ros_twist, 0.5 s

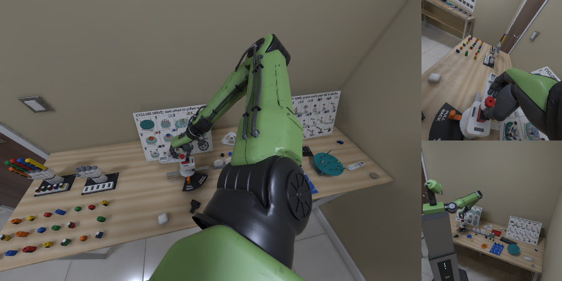R 409 -311 194, -3 10 -99, 87 50 2, 31, tips 15 24 124, 24 70 125, 6 70 126, -10 40 64. Base. Head -58 50. Camera 91 -65 757, 34 -54 -77, -85 -53 0

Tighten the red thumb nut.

twist: {linear: {x: -0.001, y: 0.002, z: -0.001}, angular: {x: -0.39, y: -0.12, z: 1.08}}
gripper: {position: 0.031}
thumb: {thumb_x: 0.000, thumb_y: 0.000, thumb_z: 0.000}
index: {index_x: 0.000, index_y: 0.000, index_z: 0.000}
middle: {middle_x: 0.000, middle_y: 0.000, middle_z: 0.000}
ring: {ring_x: 0.000, ring_y: 0.000, ring_z: 0.000}
cmd_vel: {linear: {x: 0.000, y: 0.000}, angular: {z: 0.000}}
head: {pan: 0.00, tilt: 0.00}
